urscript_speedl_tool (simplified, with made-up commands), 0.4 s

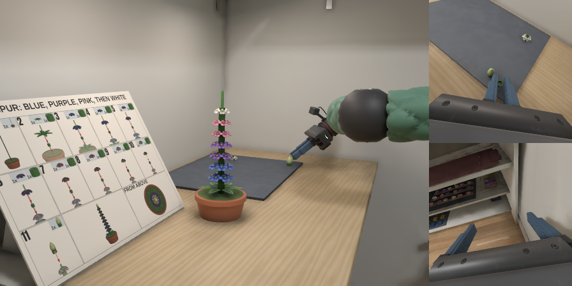R 703 517 1230, -74 54 40, 47 0 88, 110. L 272 280 1335, -77 64 -6, -7 0 100, 13. Base. Camera 1082, 0 18 98, 100 -1 0

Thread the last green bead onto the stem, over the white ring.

right: speedl(in_tool([0.000, 0.000, 0.000, 0.00, 0.00, 0.00]), a=5)
right: rq_move(0)
left: speedl(in_tool([0.160, -0.109, -0.069, -0.05, 0.00, 0.03]), a=5)
left: rq_move(231)
set_base([0.000, 0.000, 0.000])
